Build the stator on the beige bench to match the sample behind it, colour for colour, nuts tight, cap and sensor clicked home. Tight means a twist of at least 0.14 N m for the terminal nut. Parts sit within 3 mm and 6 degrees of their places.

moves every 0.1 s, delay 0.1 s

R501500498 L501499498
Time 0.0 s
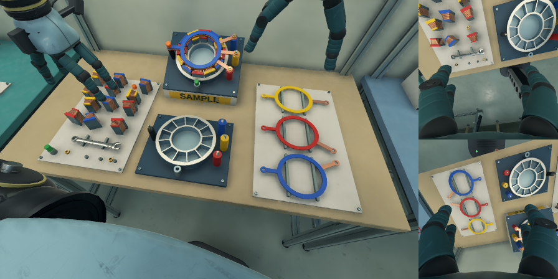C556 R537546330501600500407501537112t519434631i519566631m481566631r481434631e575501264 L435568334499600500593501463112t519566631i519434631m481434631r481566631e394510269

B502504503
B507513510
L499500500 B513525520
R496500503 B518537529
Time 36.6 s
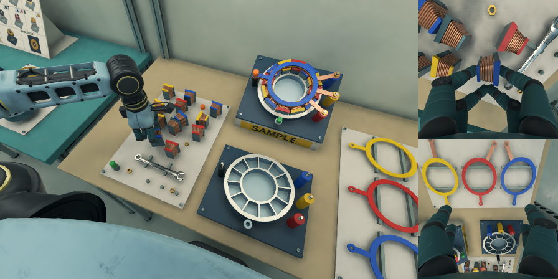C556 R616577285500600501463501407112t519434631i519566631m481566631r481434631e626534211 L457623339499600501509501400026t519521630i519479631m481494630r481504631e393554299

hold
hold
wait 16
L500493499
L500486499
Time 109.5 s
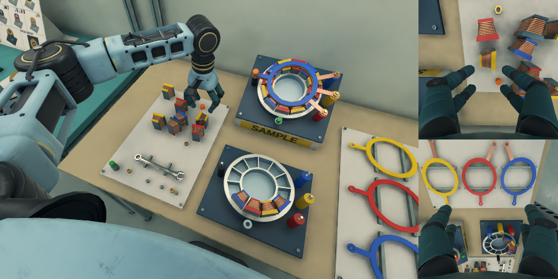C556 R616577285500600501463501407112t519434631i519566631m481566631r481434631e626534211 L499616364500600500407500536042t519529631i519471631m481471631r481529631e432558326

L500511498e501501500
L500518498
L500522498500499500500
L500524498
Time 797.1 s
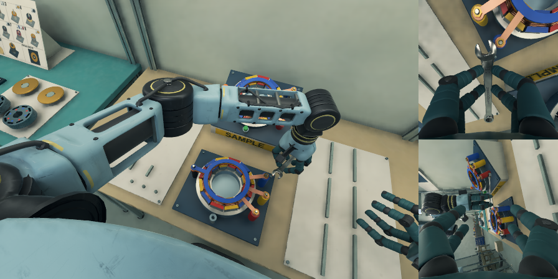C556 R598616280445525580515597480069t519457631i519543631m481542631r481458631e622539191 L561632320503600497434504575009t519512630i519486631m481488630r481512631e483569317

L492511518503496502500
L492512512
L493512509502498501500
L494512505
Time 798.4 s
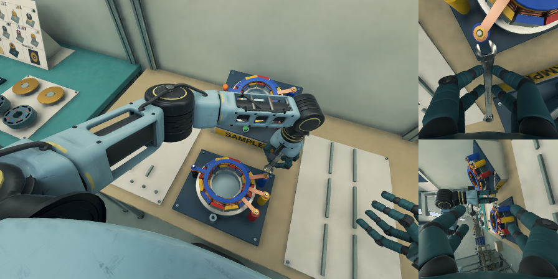C556 R598616280445525580515597480069t519457631i519543631m481542631r481458631e622539191 L558640326501600500431501572009t519512630i519486631m481488630r481512631e483571316

hold
hold
L498499498
L497499497
L497499496
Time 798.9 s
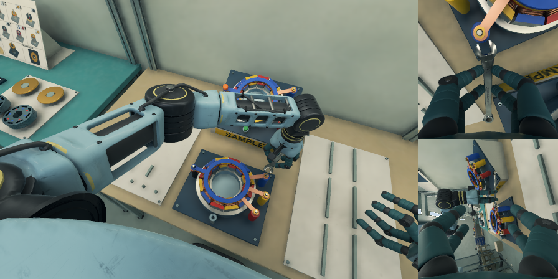C556 R598616280445525580515597480069t519457631i519543631m481542631r481458631e622539191 L558641326501600500431501572009t519512630i519486631m481488630r481512631e483572316

L497500496
L497499496
L497499496
hold
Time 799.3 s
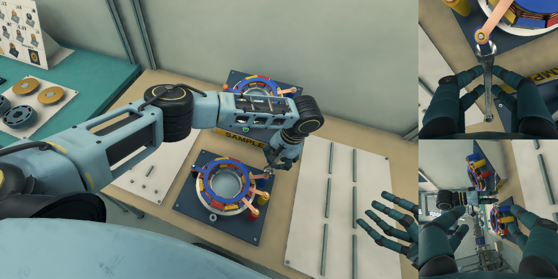C556 R598616280445525580515597480069t519457631i519543631m481542631r481458631e622539191 L557641325501600500431501572009t519512630i519486631m481488630r481512631e482572316

hold
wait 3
L498499498
L498499497
L498500496
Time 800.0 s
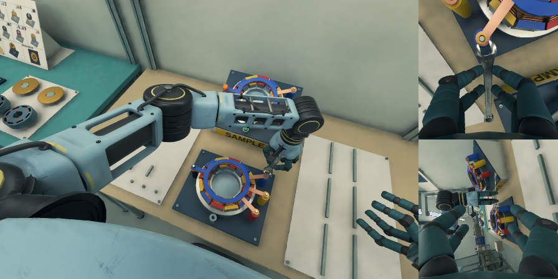C556 R598616280445525580515597480069t519457631i519543631m481542631r481458631e622539191 L557641325501600500431501572009t519512630i519486631m481488630r481512631e482572316

L498500497
hold
L498499499
L498499499
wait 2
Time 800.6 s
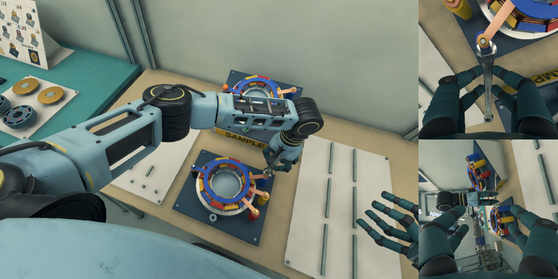C556 R598616280445525580515597480069t519457631i519543631m481542631r481458631e622539191 L557641324501600500431501572009t519512631i519486631m481488630r481512631e481572316

L497499498
L496499496
L496499495e499497503
L496499494
L496499495
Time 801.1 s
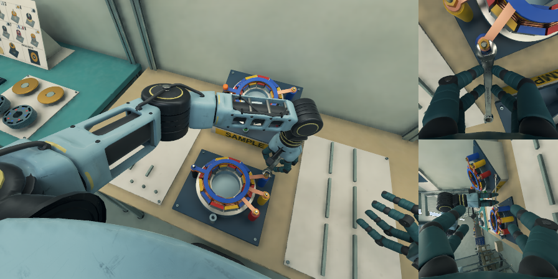C556 R598615280445525580515597480069t519457631i519543631m481542631r481458631e622538191 L556641323501600500431501572009t519512631i519487631m481488630r481512631e481572317

R499499499 L496499495
L497499496500502500500
L499499496500505500500
L501499496500508500500
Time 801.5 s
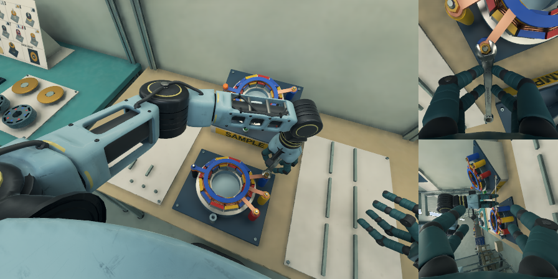C556 R598615280445525580515597480069t519457631i519543631m481542631r481458631e622538191 L556640322501600500432501574009t519512631i519486631m481488630r481512631e480571318

L502499496500510500500
L502500496500512500500
L502500496500513500500
L502500495500513500500
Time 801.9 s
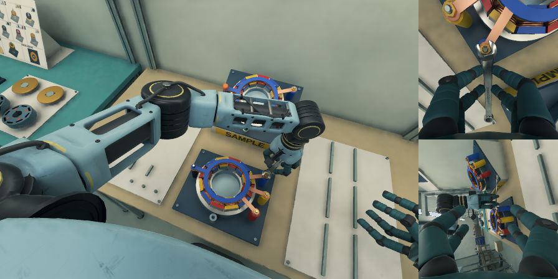C556 R598615280445525580515597480069t519457631i519543631m481542631r481458631e622538191 L557640321501600500441501581009t519512631i519486631m481488630r481512631e481571317

L502499495500513500500
L502499495500513500500
L502499494500513499500
L502500494500513499500
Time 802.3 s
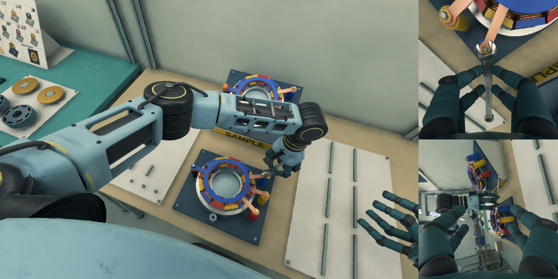C556 R598615280445525580515597480069t519457631i519543631m481542631r481458631e622538191 L558640319500600499453501588009t519512631i519486631m481488630r481512631e482571316

L502500494500513499500
L502500494500513500500
L502499494500513500500
L501499494500511500500t500487495m500521490r500478489
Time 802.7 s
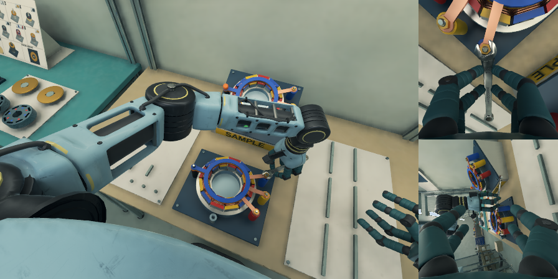C556 R598615280445525580515597480069t519457631i519543631m481542631r481458631e622538191 L559640318500600499466501594009t519512631i519486631m481488630r481512631e483571316

L501499495500508500500
L500499497500505499500
hold
hold
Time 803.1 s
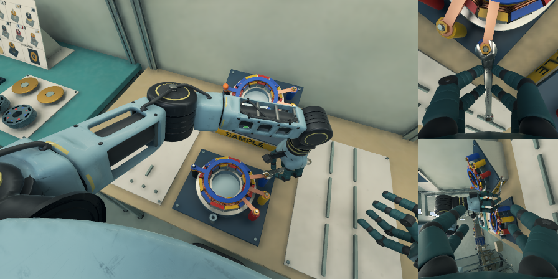C556 R598615280445525580515597480069t519457631i519543631m481542631r481458631e622538191 L559640317500600499472501596009t519512631i519487631m481488631r481512631e484571315

hold
L499499498500503500500
L500498497500505500500
L500498495500508500500
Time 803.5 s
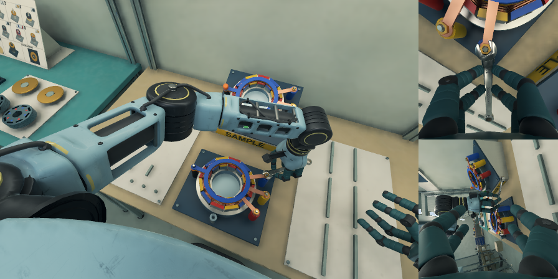C556 R598615280445525580515597480069t519457631i519543631m481542631r481458631e622538191 L559640316500600499475501597009t519512631i519487631m481488631r481512631e484571316

L501498494500511500500
L501499494500512500500
L501499493500513500500
L500499493500513500500
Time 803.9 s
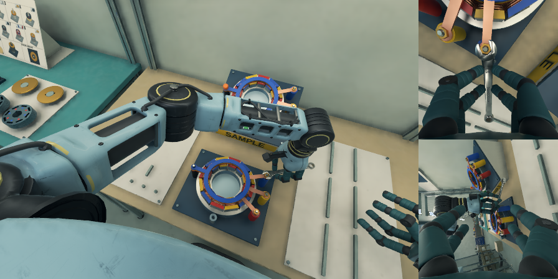C556 R598615280445525580515597480069t519457631i519543631m481542631r481458631e622538191 L560640315500600499486501599009t519512631i519487631m481488631r481512631e485570315

L500499493500513499500
L500499494500511499500
L499498495500508500500
L499498496500505500500
